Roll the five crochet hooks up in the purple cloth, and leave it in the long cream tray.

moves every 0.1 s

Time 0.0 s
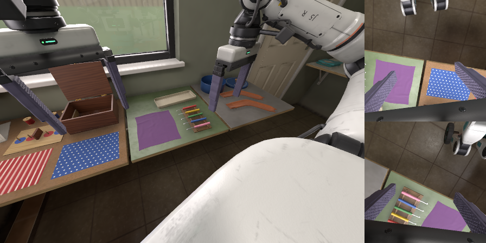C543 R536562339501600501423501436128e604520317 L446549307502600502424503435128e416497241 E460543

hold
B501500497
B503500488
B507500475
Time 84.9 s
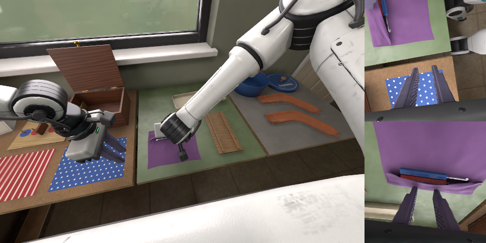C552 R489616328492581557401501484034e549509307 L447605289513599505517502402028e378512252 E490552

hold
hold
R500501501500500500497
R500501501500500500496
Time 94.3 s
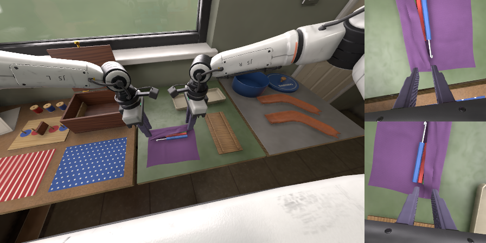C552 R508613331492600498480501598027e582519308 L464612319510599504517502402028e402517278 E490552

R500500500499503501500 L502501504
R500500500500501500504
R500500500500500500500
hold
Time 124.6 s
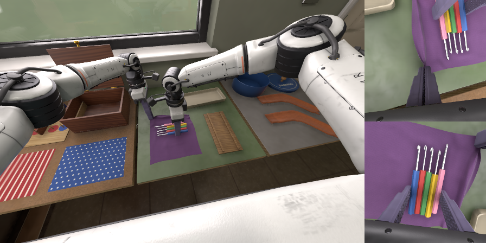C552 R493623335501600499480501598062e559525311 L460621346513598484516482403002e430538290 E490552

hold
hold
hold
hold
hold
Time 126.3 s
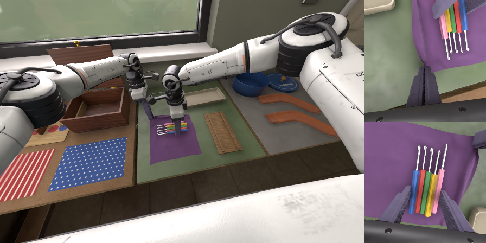C552 R493622335501600499480501598062e560524311 L460621346513598484516482403002e430539290 E490552

hold
hold
hold
hold
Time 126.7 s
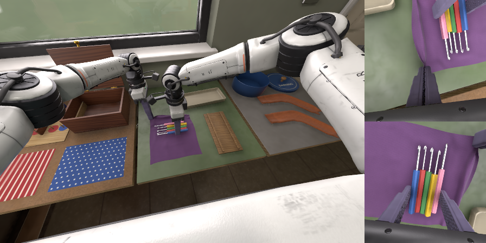C552 R493622335501600499480501598062e560524311 L460621346513598484516482403002e430539290 E490552

hold
hold
hold
hold
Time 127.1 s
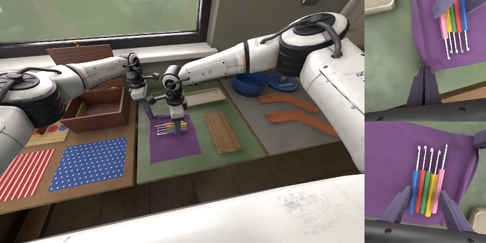C552 R493622335501600499480501598062e560524311 L460621346513598484516482403002e430538290 E490552

hold
hold
hold
hold
hold
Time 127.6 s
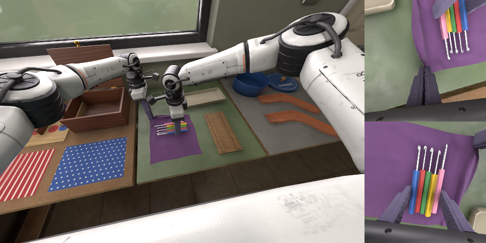C552 R493622335501600499480501598062e560524311 L460621346513598484516482403002e430538290 E490552

hold
hold
hold
hold
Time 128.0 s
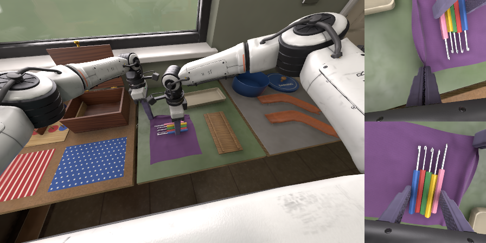C552 R493622335501600499480501598061e560524311 L460621346513598484516482403002e430538290 E490552

R500500500500500500497
R500499500500500500496
R500499500500500500509
R500500500500500500497
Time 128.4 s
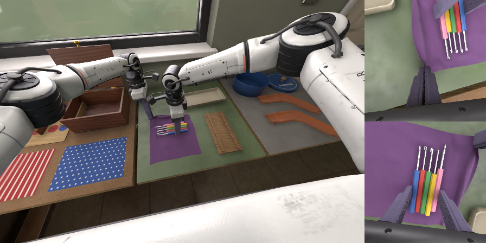C552 R493622335501600499480501598058e560524311 L460621346513598484516482403002e430538290 E490552

hold
hold
hold
hold
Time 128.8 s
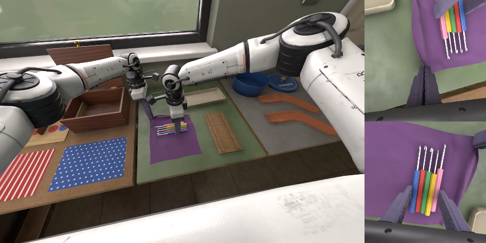C552 R493622335501600499480501598057e560524311 L460621346513598484516482403002e430539290 E490552

hold
hold
R500501500500501500496
R500501500500501500509
hold
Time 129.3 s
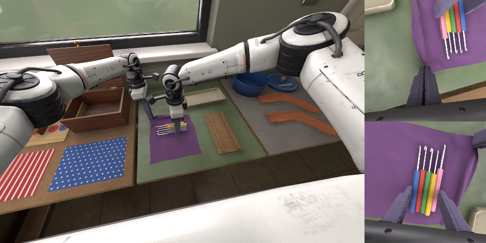C552 R493622335501600499481501598057e560524311 L460621346513598484516482403002e430539290 E490552

hold
R500501500
R500500500
R500499500
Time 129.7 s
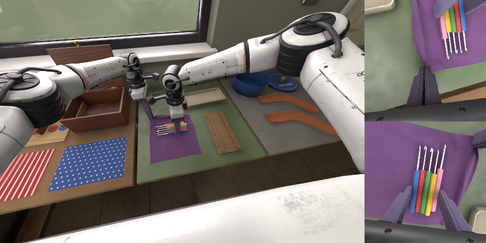C552 R493622335501600499481501598058e560524311 L460621346513598484516482403002e430539290 E490552

R500498500
R500497500
R500497500
R500498500
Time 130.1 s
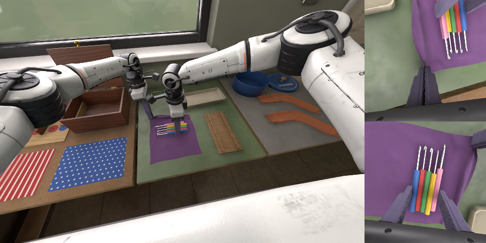C552 R493621335501600499481501598057e560524311 L460621346513598484516482403002e430539290 E490552

R500498500500500500497
R500499501500500500496
R500499501500500500509
hold
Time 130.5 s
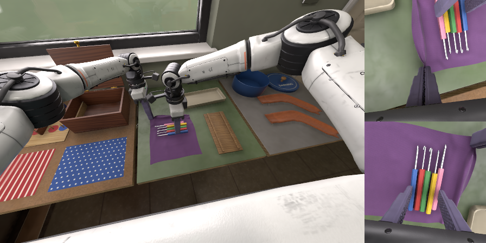C552 R493620335501600499481501598055e560523311 L460621346513598484516482403002e430538290 E490552

R500500500500500500497
hold
hold
hold
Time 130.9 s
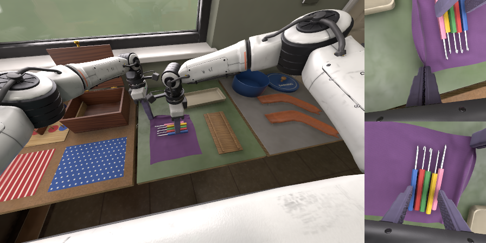C552 R493620335501600499481501598055e560523311 L460621346513598484516482403002e430538290 E490552

hold
R500500500500500500497
hold
R500500500500500500497
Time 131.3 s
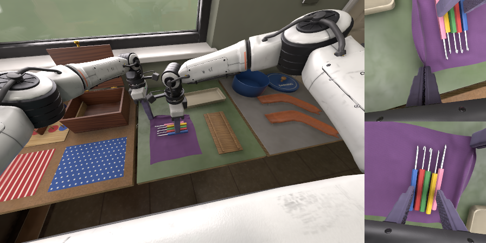C552 R493620335501600499481501598049e560523311 L460621346513598484516482403002e430538290 E490552

hold
R500500500500500500497
hold
R500500500500500500497
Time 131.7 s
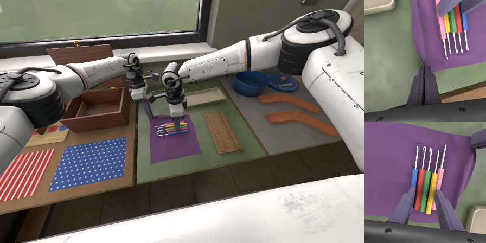C552 R493620335501600499481501598043e560523311 L460621346513598484516482403002e430538290 E490552

hold
R500500500500500500497
hold
R500500500500500500497
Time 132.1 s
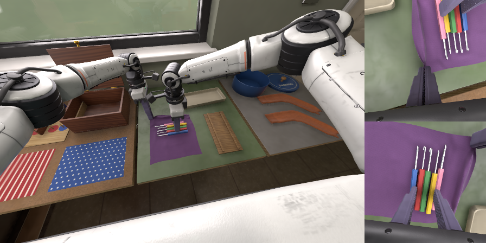C552 R493620335501600499481501598037e560523311 L460621346513598484516482403002e430538290 E490552

hold
R500500500500500500497
hold
R500500500500500500507
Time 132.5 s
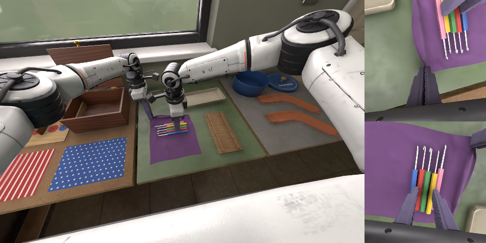C552 R493620335501600499481501598031e560523311 L460621346513598484516482403002e430538290 E490552

R500500499
R499500498500499500514
hold
R499500499
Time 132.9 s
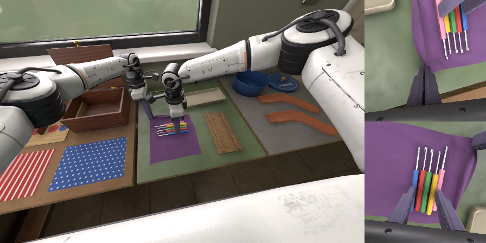C552 R493620334501600499480501598045e560523311 L460621346513598484516482403002e430538290 E490552

R499500500
R499500500
hold
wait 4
R500501500
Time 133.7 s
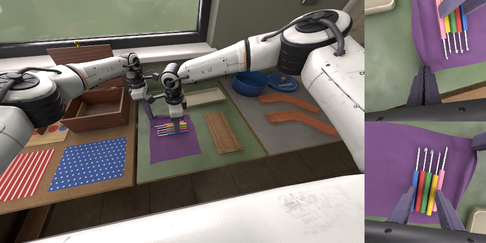C552 R493620334501600499480501598045e560523311 L460621346513598484516482403002e430538290 E490552

R500502500
R500502500
R500502500
R500503500
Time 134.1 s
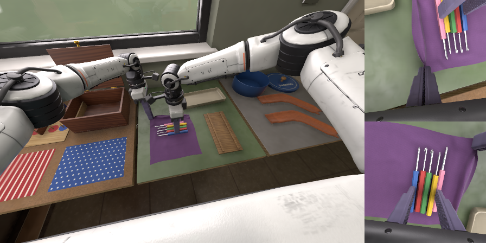C552 R493621334501600499480501598045e559524311 L460621346513598484516482403002e430539290 E490552

R500500500
hold
hold
hold
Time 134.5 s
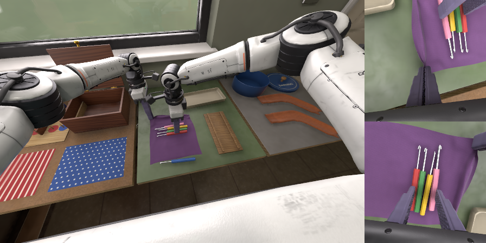C552 R493621334501600499480501598045e559524311 L460621346513598484516482403002e430539290 E490552

hold
hold
R500500501500500500504
R500501502500500500509
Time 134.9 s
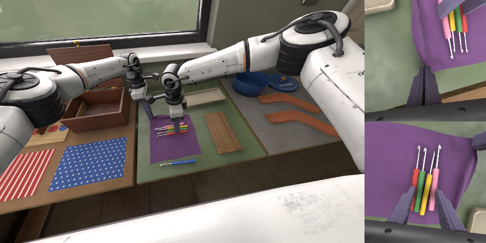C552 R493621334501600499480501598045e559524311 L460621346513598484516482403002e430538290 E490552

hold
hold
R500500500
R500500500500500500506
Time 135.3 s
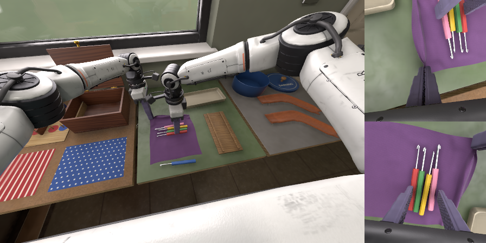C552 R493621335501600499480501598060e559524311 L460621346513598484516482403002e430538290 E490552

hold
R500500500500500500505
hold
R500500500500500500505
